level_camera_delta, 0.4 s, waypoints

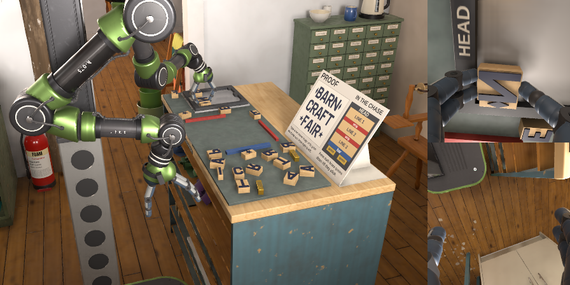R -123 780 1108, 27 96 5, 95 -27 18, 126, tips 0 -75 146, 12 74 147, -12 74 147. L -53 827 2003, -1 100 0, 95 1 31, 45, tips 0 31 145, 12 -31 146, -12 -31 146. Base. Camera 876, 0 47 89, 100 1 0

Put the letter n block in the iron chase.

R500500500500500500500i500500500m500500500 L500500500500500500508t500504500i500495500m500495500 B500500500
